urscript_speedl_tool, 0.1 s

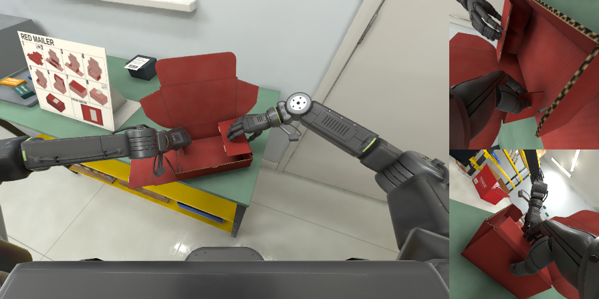R 55 445 361, -43 90 8, -89 -40 -23, 60, tips 13 6 104, 17 79 105, 3 79 105, -10 73 102, -23 73 92. L -156 479 359, -27 86 44, -87 -3 -49, 0, tips 13 -34 104, 18 -44 106, 3 -43 106, -10 -42 102, -23 -41 91. Base. Head 0 54. Camera 1283, 0 81 58, 100 0 0

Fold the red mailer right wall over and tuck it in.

speedl(in_tool([0.006, -0.013, 0.020, 0.40, 0.06, -0.04]), a=5) # right
rq_move(109) # right
set_thumb([0.000, 0.000, 0.000]) # right
set_index([0.000, 0.000, 0.000]) # right
set_middle([0.000, 0.000, 0.000]) # right
set_ring([0.000, 0.000, 0.000]) # right
set_little([0.000, 0.000, 0.000]) # right
speedl(in_tool([0.000, 0.000, 0.000, 0.00, 0.00, 0.00]), a=5) # left
rq_move(253) # left
set_thumb([0.000, 0.000, 0.000]) # left
set_index([0.000, 0.000, 0.000]) # left
set_middle([0.000, 0.000, 0.000]) # left
set_ring([0.000, 0.000, 0.000]) # left
set_little([0.000, 0.000, 0.000]) # left
set_base([0.000, 0.000, 0.00])
set_head([0.00, 0.00])
